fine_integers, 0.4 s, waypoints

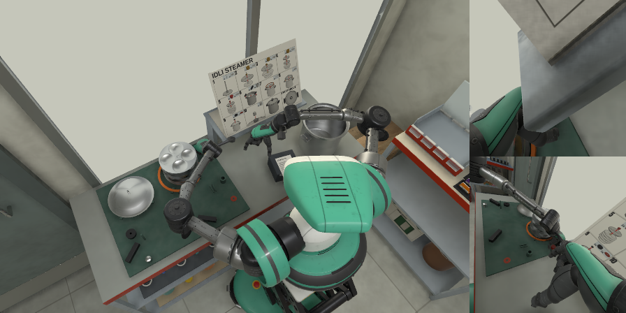R 428 -38 214, -18 19 -97, 73 68 0, 60, tips 16 -4 125, 15 98 126, 6 43 74, -10 40 66, -22 39 60. L 627 104 33, 1 0 -100, -100 1 -1, 48, tips 15 -16 124, 24 -79 125, 6 -78 125, -10 -40 66, -21 -39 60. Base. Camera -119 395 1252, 46 -27 -84, -51 -86 0
42804,-3848,21366,-11593,-26548,-1472,6013,1557,-425,12476,1483,9827,12557,619,4349,7400,-974,4024,6585,-2163,3934,5972,62717,10402,3330,-22099,22290,-103,4768,1493,-1573,12416,2351,-7850,12545,648,-7832,12520,-975,-4046,6594,-2132,-3891,5974,0,0,0

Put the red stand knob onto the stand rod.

42809,-3853,21358,-11593,-26547,-1471,5958,1540,-424,12477,1480,9822,12559,621,4350,7410,-974,4023,6592,-2147,3936,5981,62720,10394,3288,-22237,22232,6,2975,1495,-2648,12416,2350,-6822,12545,648,-6802,12520,-1055,-4049,6595,-2153,-3893,5938,-5,-16,2
